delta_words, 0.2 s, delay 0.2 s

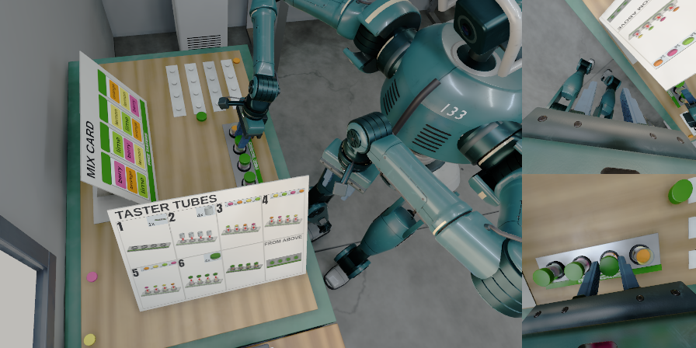R 17 875 622, -24 97 -6, -26 0 97, 32. L 234 702 378, 0 100 0, -76 0 65, 42. Base. Camera 945, 8 86 50, 100 -9 0

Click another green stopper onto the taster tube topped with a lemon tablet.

R down 11 near 1 tipaway 0 close 10 L right 0 B500500500
